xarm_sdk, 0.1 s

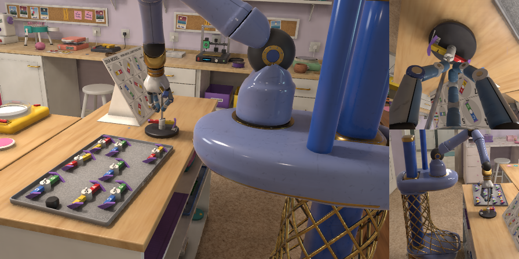R 437 -303 873, 4 -31 -95, 99 12 0, 5, tips 0 -18 146, 7 2 148, -7 2 148. Base. Camera 83 822 1270, 17 -91 -38, -98 -20 4
arm.set_servo_cartesian([437.4, -302.7, 872.9, 179.9, 18.1, 96.8])
arm.set_gripper_position(28)
arm.move_thumb(0.0, -17.6, 146.3)
arm.move_index(6.5, 1.6, 147.6)
arm.move_middle(-6.6, 1.7, 147.7)
base.move(0.0, 0.0, 0.0)

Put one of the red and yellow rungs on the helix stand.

arm.set_servo_cartesian([436.7, -302.4, 832.9, 179.4, 18.3, 97.2])
arm.set_gripper_position(0)
arm.move_thumb(0.0, -12.9, 146.3)
arm.move_index(3.9, 1.9, 146.7)
arm.move_middle(-3.9, 2.0, 146.8)
base.move(0.2, 0.0, 0.0)
